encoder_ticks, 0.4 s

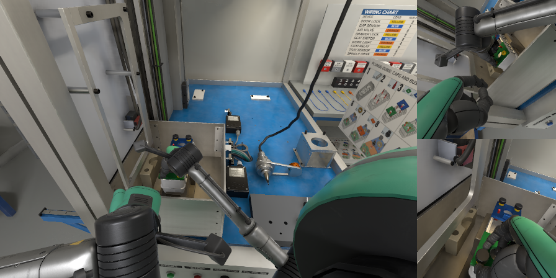R joints 8 13 -11 115 -6 -76 60, 522 -197 978, 32 28 -91, 78 -62 8, 14, tips 15 27 125, 15 67 126, 6 44 74, -10 40 66, -21 40 59. L joints 81 15 -91 130 34 -103 69, 319 -63 1072, 26 25 -93, -83 55 -9, 0, tips 33 -78 95, 29 -110 121, 5 -40 64, -10 -37 59, -22 -38 54. Torso joints 365. Base. Head -36 36. Camera 83 -51 1438, 65 -47 -60, -58 -81 2
2143,2192,1923,3359,1980,1182,2732,14,15,27,125,15,67,126,6,44,74,-10,40,66,-21,40,59,2965,2217,1012,3532,2430,873,2828,0,33,-78,95,29,-110,121,5,-40,64,-10,-37,59,-22,-38,54,365,0,0,2048,1643,2452

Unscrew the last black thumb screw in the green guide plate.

2161,2238,1931,3347,2090,1195,2631,0,15,33,124,15,60,126,6,44,74,-10,40,66,-21,40,58,2965,2217,1012,3531,2430,873,2828,0,33,-78,95,29,-109,121,5,-40,64,-9,-38,60,-22,-38,54,365,0,0,2048,1643,2452
